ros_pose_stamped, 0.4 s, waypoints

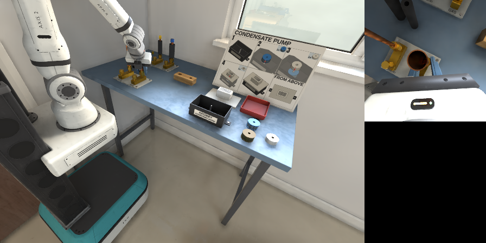R 413 -32 852, 42 28 -86, 55 -84 0, 26. Camera -177 -624 1222, 67 36 -64, 54 -84 9
pose: {position: {x: 0.4129, y: -0.0324, z: 0.8523}, orientation: {x: -0.925, y: -0.275, z: -0.252, w: 0.077}}
gripper: {position: 0.0264}

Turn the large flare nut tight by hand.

pose: {position: {x: 0.4130, y: -0.0333, z: 0.8521}, orientation: {x: -0.925, y: -0.275, z: -0.253, w: 0.078}}
gripper: {position: 0.0404}
